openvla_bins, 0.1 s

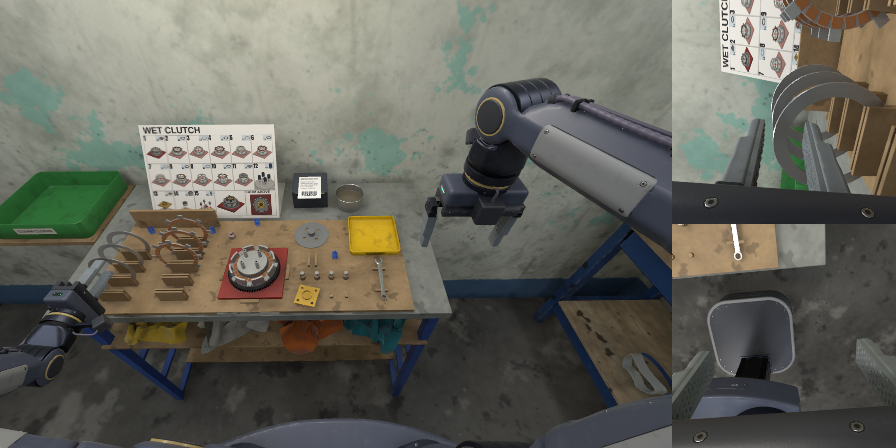R 212 24 514, 0 70 72, 100 -1 1, 110. L -560 111 721, 0 -67 74, -1 74 67, 29. Base. Camera 723, 0 -70 -72

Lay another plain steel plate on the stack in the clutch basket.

128 128 128 128 128 128 255 125 129 128 130 128 128 68 128 128 128
